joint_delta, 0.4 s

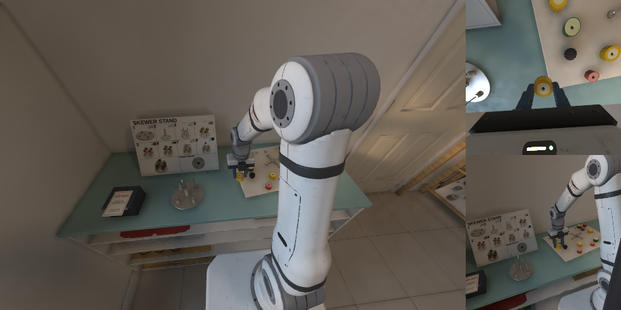R joints -10 13 125 0 42 9, 457 69 112, 0 0 -100, 2 -100 0, 38. Torso joints 455. Base. Camera 5 142 671, 72 -6 -69, -9 -100 0

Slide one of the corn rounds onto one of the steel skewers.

R372514419506570459463 B500500500
